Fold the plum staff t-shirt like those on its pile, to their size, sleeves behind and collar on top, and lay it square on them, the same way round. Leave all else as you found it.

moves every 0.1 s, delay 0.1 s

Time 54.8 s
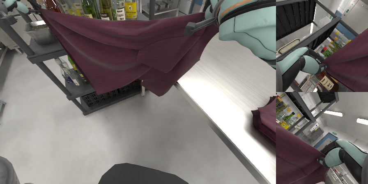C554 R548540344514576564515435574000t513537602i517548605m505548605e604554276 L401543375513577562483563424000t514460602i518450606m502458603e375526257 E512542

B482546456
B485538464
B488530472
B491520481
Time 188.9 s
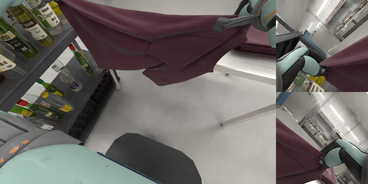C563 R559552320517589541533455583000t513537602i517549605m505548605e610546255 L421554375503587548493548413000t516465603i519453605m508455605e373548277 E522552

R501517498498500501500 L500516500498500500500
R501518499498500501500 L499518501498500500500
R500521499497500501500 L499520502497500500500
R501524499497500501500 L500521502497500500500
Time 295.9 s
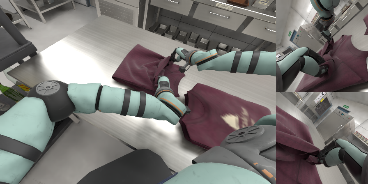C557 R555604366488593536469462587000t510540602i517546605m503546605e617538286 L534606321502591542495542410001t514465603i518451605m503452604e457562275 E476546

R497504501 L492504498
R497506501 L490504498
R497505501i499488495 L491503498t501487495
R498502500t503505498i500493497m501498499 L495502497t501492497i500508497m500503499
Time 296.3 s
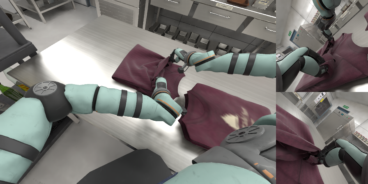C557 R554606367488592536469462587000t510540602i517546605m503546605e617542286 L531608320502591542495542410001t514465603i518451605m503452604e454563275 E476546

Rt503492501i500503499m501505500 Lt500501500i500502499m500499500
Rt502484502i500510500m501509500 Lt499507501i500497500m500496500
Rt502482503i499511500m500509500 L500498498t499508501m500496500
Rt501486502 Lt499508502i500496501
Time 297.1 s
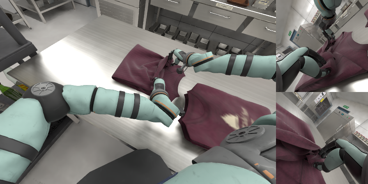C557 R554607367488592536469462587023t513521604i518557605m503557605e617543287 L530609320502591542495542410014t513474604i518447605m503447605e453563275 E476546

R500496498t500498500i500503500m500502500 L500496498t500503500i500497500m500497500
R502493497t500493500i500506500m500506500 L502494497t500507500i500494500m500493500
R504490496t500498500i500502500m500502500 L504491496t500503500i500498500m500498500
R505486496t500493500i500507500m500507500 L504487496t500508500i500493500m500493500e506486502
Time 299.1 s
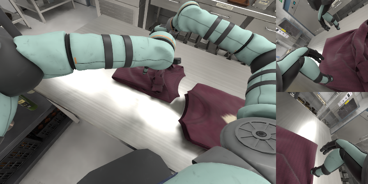C557 R527588377496600507440491579054t512506605i518572605m503573605e601551306 L510590335498600508531508405051t512492604i518429605m503429605e450538277 E476546

R472501510496494496500t501500500 L475500514493492498500i500499500m500499500
R474502510497494497500 L477501513494493498500
R477502509497495497500 L480501511495493498500
R480502506497496497500 L482501510496494498500
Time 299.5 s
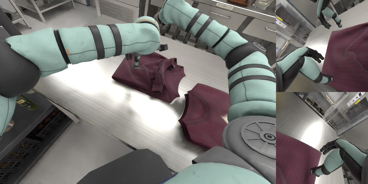C557 R515590381501600500432501574054t513506605i518572605m503573605e587555315 L501591342501600497542497409052t512493604i518428605m503428605e447540277 E476546

R483501504497496498500 L484501508496495499500
R490500502 L491500503498497499500
hold
hold
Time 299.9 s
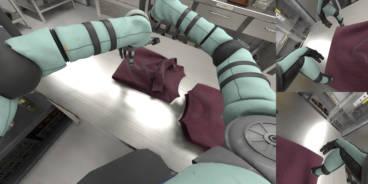C557 R510591383503600496429505570054t513506605i518572605m503573605e578556319 L496592345504600492547491412052t512493604i518428605m503428605e447541277 E476546

hold
L499498498
hold
R502498496501501500500t500502500i500498500m500499500 L501499497501501500500i500501500m501501500
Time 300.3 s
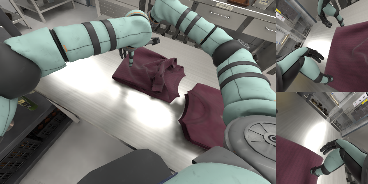C557 R510591383503600496429505571054t513506605i518572605m503573605e577556319 L495592345504600493547492412052t512493604i518428605m503428605e447541277 E476546

R508498491502503500500t500508500i500494500m500497500 L505499495502504501500
R513499488502505501500t499500500i500499500m500499500 L509498492503506501500t501498500
R515499487502507502500t500506500i500496500m500497500 L512499489504507501500t501492500i499505500m500502500
R516500486503508502500t500501500i500499500 L513501489505508502500t500499500i500501500m499500500
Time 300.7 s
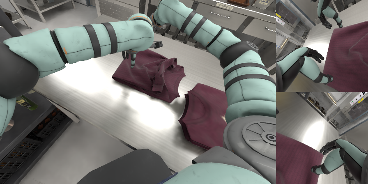C557 R514591380502600499434502575048t513509605i518569605m503571606e583556317 L498592343502600496541496409050t513492604i518429605m504429605e446541277 E476546

R516501485503508502500t500504500i500497500 L514502488505509502500t500494500i500505500m500503500
R517502484503509503500t500509499i500493499m500496499 L514503488505510501500t500499500i500502500m500502500
R517504484503509503500t500500499i500499500m500499500 L515504488505511501500t500497500m500501500
R516505485503509502500t500505499i500496500m500497500 L516505488505511502500t500492499i500505500m500503500
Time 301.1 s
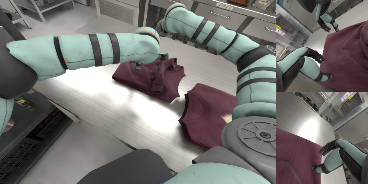C557 R521593374498600505444495583037t513516604i518564605m503567605e594554311 L505594338499600504528504404042t513487605i518433605m504431605e445542277 E476546

R515506487503510502500t500498500i500501500 L516506488505511502500t500499500i500502500m500504500
R513507488504509502500t500501500i500499500m500499500 L515507488506511501500t500496500i500504500m500502500
R511508489504509502500t500507499i500495499m500497499 L514510488506510500500t500502500i500501500m500501500
R510509491503509502500t500499500i500501500m500499500 L513512489506509500500t500499500i500501500
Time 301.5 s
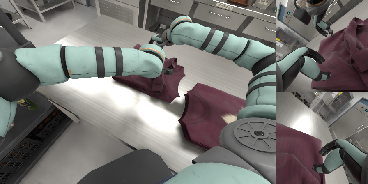C557 R528596369496599511457488590036t513516604i518563605m503566605e602553305 L512598334498599513511513401035t513483604i518437605m504434605e445544277 E476546

R508511492503507501500t500504500i500497500m500498500 L512514491505508500500t500494499i500504499m500503500
R507511493503506501500t500498501i500501501 L510515492505507500500t500499500i500501500m500502500
R507511494503506501500t500502500i500499500 L509514493504507500500t500499500i500502500m500501500e505508500
R504507496502505500500t500509498i500494499m500496499 L507510495503505500500t500503500i500499500m500503500
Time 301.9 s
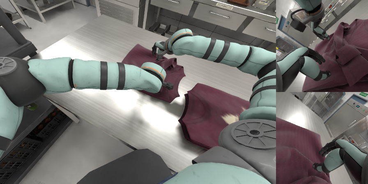C557 R531602367495599516468483593032t513518604i518561605m503564605e606553302 L517605331500598521499521402030t513481604i518439605m504436605e445549277 E476546

R501502497501502500500t500499500i501500500m500498500
Ri500501500 Li500499500m500502500
Ri500503501
hold
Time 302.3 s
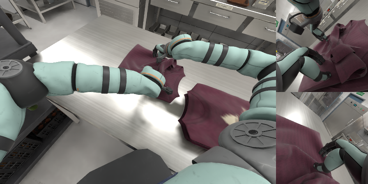C557 R532604366495598518471482594030t513518604i518561605m503562605e606555301 L519607330500597523496523403032t513483604i518438605m504438605e446550277 E476546

R501498498 L501498497500501500500
R504499497 L505498495500502500500
R506500496499501500500 L507497494500504500500
R507500495 L508497493500505500500
R509500495499501500500 L509498493500505500500
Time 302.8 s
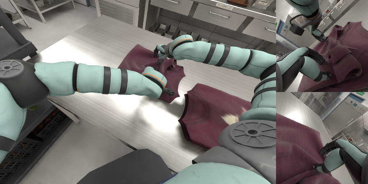C557 R534604366495598517471482594031t513518604i518561606m503562605e607554300 L521607329501597522493522403032t513483604i518438605m504438605e446550277 E476546

R509499494499501500500 L510498492501505500500
R510499494498502499500 L510497492501506500500
R511499494498502499500 L510496492500506500500
R513499494498502500500 L511495491500507500500t500498500i500502500m500501500
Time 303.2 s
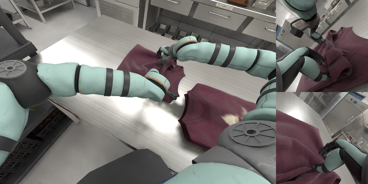C557 R538605364496599515473484595031t513517604i518561606m503562605e610551298 L525606326503597523485523404032t513483604i518438605m504438605e447550277 E476546

R514498494498503500500 L512494490500507500500t500493499i500504499m500502499
R515498493498504499500 L512494490501507499500t501489498i500507499m500504499
R515497493498504499500 L512493491501507499500t501492499i500505499
R515497493499503499500 L512494491501507500500t500505501i500496501m500498501
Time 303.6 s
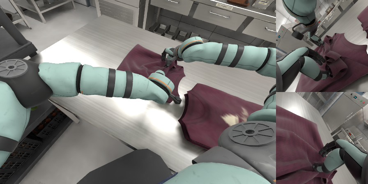C557 R544605361497599512477487597031t513517604i518561606m503562605e612546294 L530605322505597523475524406024t513478603i518442604m504440604e449550277 E476546

R515498493499503500500 L513497491501507499500
R515499493500503500500 L513498492501506499500i500495501
R515500493500503499500 L512499493501505500500e508495499
R514500494500503499500 L512499493501505500500e510489499
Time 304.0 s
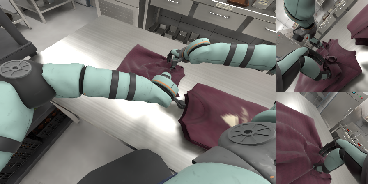C557 R551605359498599511482488598031t513517604i518561606m503562605e615540290 L536604319508597524465525410030t513481604i518439605m504439605e451550277 E476546

R513501494500503500500 L512499492501505499500e509490499
R512501494500502500500 L510499493501505499500e508495500
R511501494500502500500 L510499493500505500500
R510501494500503500500 L509501494500504500500
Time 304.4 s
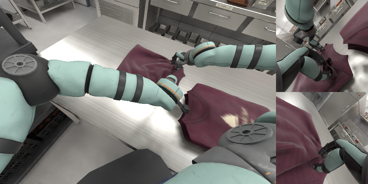C557 R557606357498599512486488598031t513517604i518561606m503562605e616535287 L542604317511596524459527413031t513482604i518439605m504439605e454546277 E476546

R510501494500503500500 L508502495500504500500
R509502494500502500500 L507503495500504500500
R507502495500502500500 L506503495500503500500
R505501496 L504502496500502500500
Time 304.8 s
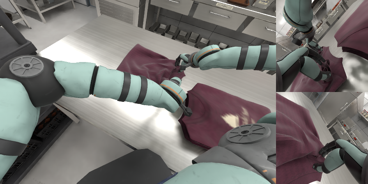C557 R562607354498599512490488599031t513517604i518561606m503562605e616530284 L546605314512597523453526416031t513482604i518439605m504439605e457546277 E476546

L502500497
hold
hold
hold
hold
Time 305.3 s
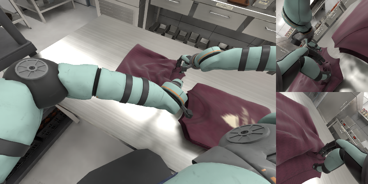C557 R563608354499599511491488599031t513517604i518561606m503562605e616530284 L547606314512597523452526416031t513482604i518439605m504439605e458547276 E476546

R500490499t500499500i500501500 L499490499500499500500t500501500i500499500m500499500e498501500
R501482499t500498500i500502500m500501500 L499481500499498500500t500503500i500498500m500498500
R500479498500499499500 L498480500499496500500
R499479498t500498500i500502499m500502500 L496481500499494500500t500503500i500498500m500498500e500497500
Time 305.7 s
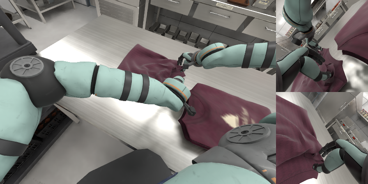C557 R564603354499599512490488599033t513516604i518562606m503562605e616527282 L547601314512597522454525415034t513484604i518437605m504437605e457546276 E476546

R498480500499497500500 L493484503498493500500
R495482503499495500500t500498500i500502500m500502500 L489486506497492500500t500502500i500498500m500498500
R489483506499494500500m500502500 L484488509498490501500i500498500m500498500e498485499
R482484509499494500500t500497500i500502500m500503500 L479489512498489501500t500502500i500498500m500498500
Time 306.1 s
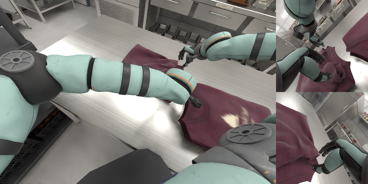C557 R562596355499599510485490598037t513515604i518565605m503564605e615522281 L543595316509598520464522409038t513486604i518435605m504435605e456544277 E476546

R477485511499493500500m500502500 L476490514497489501500t500502500i500498500m500498500
R472488514499492500500t500497500i500502500m500502500 L473493515497489501500t500503500i500498500m500498500
R470491516499492499500i500502500 L473495515496488501500i500498500
R471494515499492499500t500498500i500502500m500502500 L474497514496488501500i500498500m500498500
